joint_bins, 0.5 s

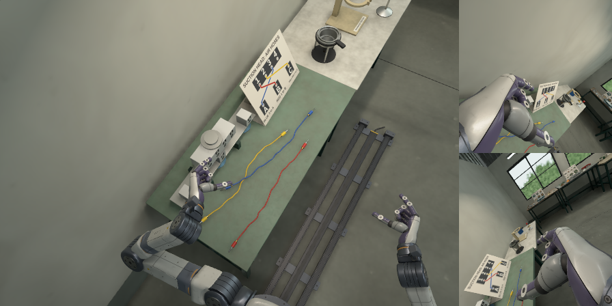R joints 52 39 -33 122 34 -61 109, 597 -86 462, 42 86 -29, 91 -42 8, 67, tips 15 -9 124, 15 102 125, 6 44 74, -10 40 66, -21 39 60. L joints -37 71 99 142 70 -90 121, 363 434 566, 89 -30 -33, -31 -95 2, 67, tips 15 9 124, 15 -102 125, 6 -44 75, -10 -40 67, -21 -39 61. Torso joints 749. Base. Camera 77 115 1549, 33 30 -90, 56 -83 -7

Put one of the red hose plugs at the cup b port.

129 128 128 128 129 127 128 80 128 142 128 128 113 128 128 128 128 128 128 128 128 128 128 128 129 128 128 128 128 128 82 128 113 128 128 143 128 128 128 128 128 128 128 128 128 128 128 128 128 128
